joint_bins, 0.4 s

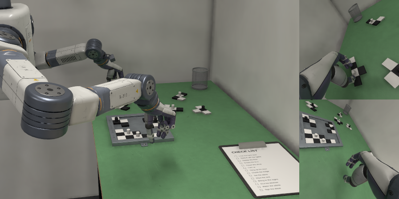R joints 66 68 -78 116 73 -48 8, 502 -231 903, 0 0 -100, 75 66 0, 30, tips 15 24 124, 24 70 125, 6 69 125, -10 40 66, -21 39 60. L joints -9 51 7 120 24 -82 52, 449 451 849, 0 0 -100, -83 -56 0, 30, tips 15 -24 124, 24 -69 125, 6 -69 125, -10 -41 66, -21 -39 60. Torso joints 688. Base. Camera 265 -1307 1432, 18 92 -35, 98 -20 0

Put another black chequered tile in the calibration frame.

128 128 128 128 128 128 128 80 128 128 128 128 128 128 128 128 128 128 128 128 128 128 128 126 123 124 122 121 137 128 80 128 128 128 128 128 128 128 128 128 128 128 128 128 128 128 128 128 128 128
